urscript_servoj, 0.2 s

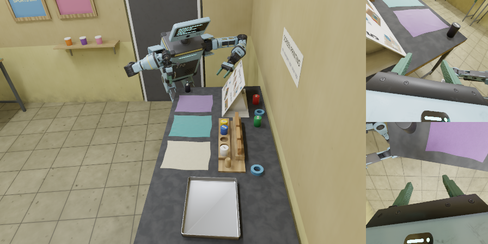R joints 128 62 -71 129 107 -106 -12, 389 -266 154, 0 0 -100, 99 -15 0, 76. L joints 127 79 -103 128 -52 32 -51, 441 186 94, 23 -84 -49, -96 -27 0, 74. Torso joints 306. Base. Camera 2244 -891 1112, -76 29 -58, 41 91 -9
servoj([2.2406, 1.0743, -1.2349, 2.2447, 1.8694, -1.8570, -0.2019]) # right
rq_move(79) # right
servoj([2.2224, 1.3783, -1.7915, 2.2405, -0.9046, 0.5615, -0.8909]) # left
rq_move(83) # left
set_torso([0.306])
set_base([0.000, 0.000, 0.0000])

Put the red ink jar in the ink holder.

servoj([2.2564, 0.9951, -1.2689, 2.2507, 1.8656, -1.8280, -0.1299]) # right
servoj([2.2349, 1.4286, -1.7970, 2.2083, -0.9685, 0.5368, -0.8066]) # left
